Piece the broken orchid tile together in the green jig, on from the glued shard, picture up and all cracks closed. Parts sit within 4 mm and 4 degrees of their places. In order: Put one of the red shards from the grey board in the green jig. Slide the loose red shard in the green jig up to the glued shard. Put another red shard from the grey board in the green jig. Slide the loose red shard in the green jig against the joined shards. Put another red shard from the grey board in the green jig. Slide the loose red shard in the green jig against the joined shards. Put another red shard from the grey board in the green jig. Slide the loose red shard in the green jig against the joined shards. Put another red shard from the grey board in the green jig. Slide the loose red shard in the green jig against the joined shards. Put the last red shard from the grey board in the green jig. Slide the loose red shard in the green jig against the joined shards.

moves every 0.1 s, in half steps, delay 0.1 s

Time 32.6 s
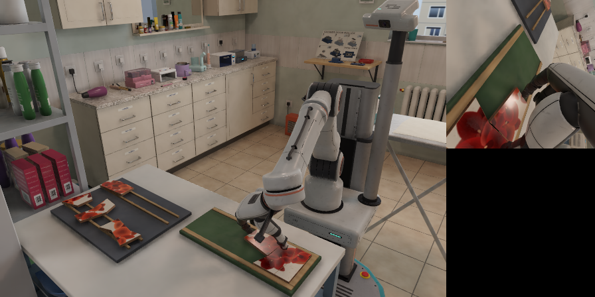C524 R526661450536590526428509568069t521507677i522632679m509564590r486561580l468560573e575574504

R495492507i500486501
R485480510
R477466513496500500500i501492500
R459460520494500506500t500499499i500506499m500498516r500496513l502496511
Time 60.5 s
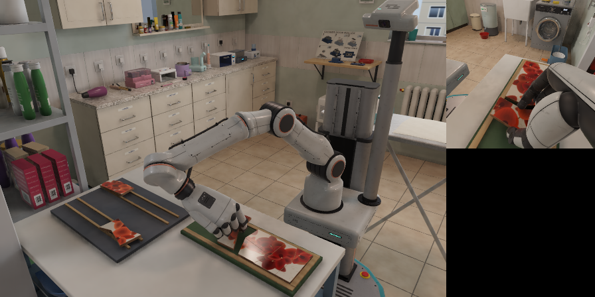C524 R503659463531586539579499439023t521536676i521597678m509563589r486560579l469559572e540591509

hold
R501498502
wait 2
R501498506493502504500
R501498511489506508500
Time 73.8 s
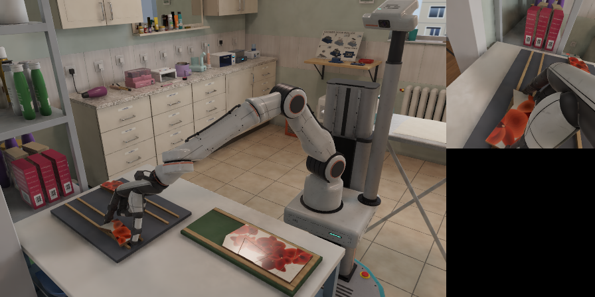C524 R416663465469588465425499566083t521497677i522639679m509562592r486558582l470558574e550579519

R515474515500482500500t502526502m500502498r499502498l500501498
R521478525500468500500
R523486526500460500500
R521488525498460501500
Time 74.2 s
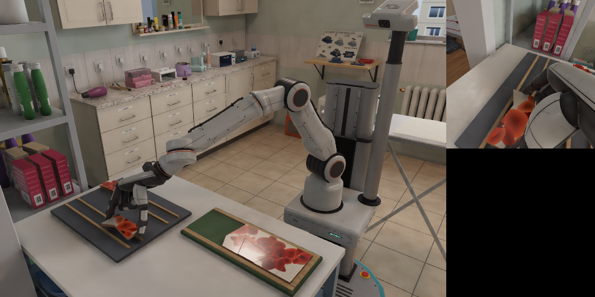C524 R419659468476589461414499551084t522497677i522639679m509564589r486560580l469559572e554575524

R519490522498466501500
R518492520499468498500
R517494518499470498500
R515494519498472501500
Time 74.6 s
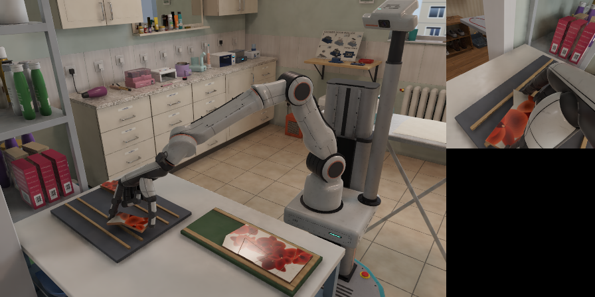C524 R424658472487589456404500528084t522497677i522639679m509564589r485560580l469559572e557572530

R515494519498472501500
R514494517499470498500
R516496516499468498500
R517496518498466501500
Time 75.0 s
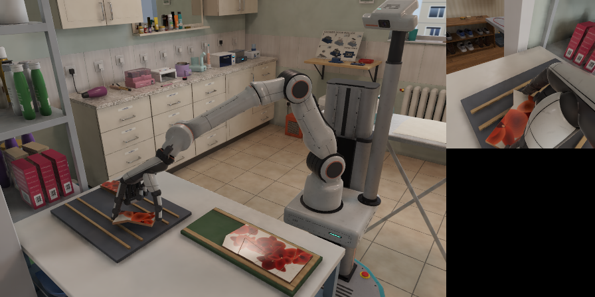C524 R427657476497589454400500506084t522497677i522639679m509564589r485560580l469559572e557571534

R520496519498464501500
R520496521497458499500
R522496524497452499500
R522494524497450499500
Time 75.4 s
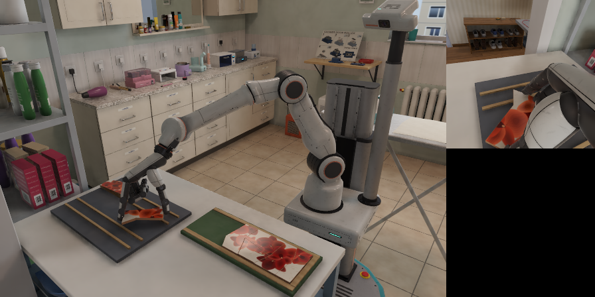C524 R432657480510589455403499476084t522497677i522639679m509564589r485560580l469559572e554572538

R523496521497450499500
R523500521498450496500
R524504523498448496500
R521506522499450498500
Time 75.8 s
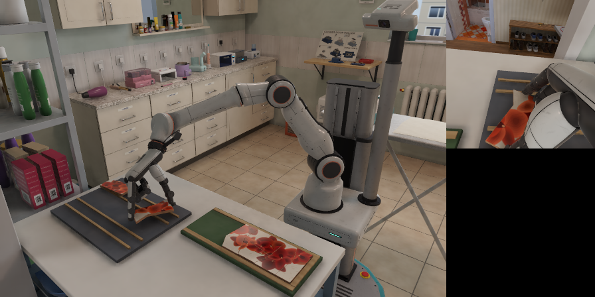C524 R438657485526589462419499442084t522497677i522639679m509564589r485560580l469559572e546577541

R519506517499454498500
R516508512498464496500
R512508509498476496500
R507504505498488496500
